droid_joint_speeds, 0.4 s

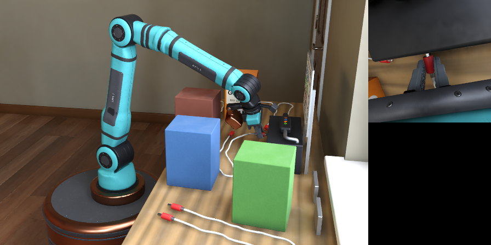R joints 32 7 106 26 62 153, 676 -287 50, 32 26 -91, -23 -91 -34, 16. Base. Camera 348 -1825 717, 2 93 -37, 100 -3 -2

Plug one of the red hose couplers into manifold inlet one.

[-0.02, 0.06, -0.07, 0.00, 0.01, 0.02, 1.00, 0.000, 0.000, 0.000]
